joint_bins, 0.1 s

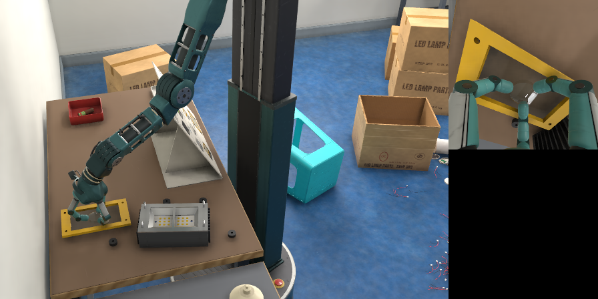R joints 0 21 50 -26 -36 -140, 536 -30 22, 0 0 -100, -91 41 0, 38, tips 0 -27 136, 23 14 136, -23 14 136. Torso joints 844. Base. Camera 988 1107 1117, -53 -62 -58, -76 65 0

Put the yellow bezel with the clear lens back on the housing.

128 126 138 132 121 123 39 128 128 128 128 128 128 128 128 128 128 128 128 128
